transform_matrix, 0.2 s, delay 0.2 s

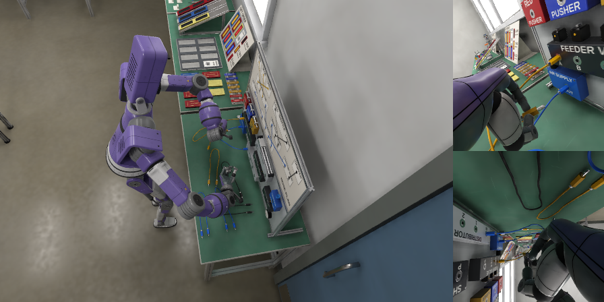R 457 -150 146, 52 76 39, -32 60 -73, 6, tips 18 32 106, 18 62 107, 6 44 74, -10 41 66. L 458 100 126, 26 17 -95, -26 -93 -24, 1, tips 18 -35 106, 18 -56 108, 7 -45 63, -10 -43 56. Base. Camera 153 -886 1576, 17 50 -85, 98 -19 8
right matrix: 0.790 -0.319 0.523 0.457 -0.258 0.601 0.756 -0.150 -0.556 -0.733 0.393 0.146; gripper: 0.006; thumb: 0.018 0.032 0.106; index: 0.018 0.062 0.107; middle: 0.006 0.044 0.074; ring: -0.010 0.041 0.066
left matrix: 0.928 -0.265 0.263 0.458 -0.314 -0.934 0.168 0.100 0.202 -0.239 -0.950 0.126; gripper: 0.001; thumb: 0.018 -0.035 0.106; index: 0.018 -0.056 0.108; middle: 0.007 -0.045 0.063; ring: -0.010 -0.043 0.056
base: 0.000 0.000 0.000

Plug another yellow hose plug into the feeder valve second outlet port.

right gripper: 0.007; thumb: 0.017 0.031 0.107; index: 0.018 0.063 0.108; middle: 0.006 0.044 0.075
left matrix: 0.970 -0.043 0.238 0.500 -0.116 -0.946 0.302 0.107 0.212 -0.321 -0.923 0.143; gripper: 0.000; thumb: 0.018 -0.041 0.103; index: 0.020 -0.049 0.104; middle: 0.007 -0.045 0.062; ring: -0.010 -0.044 0.055
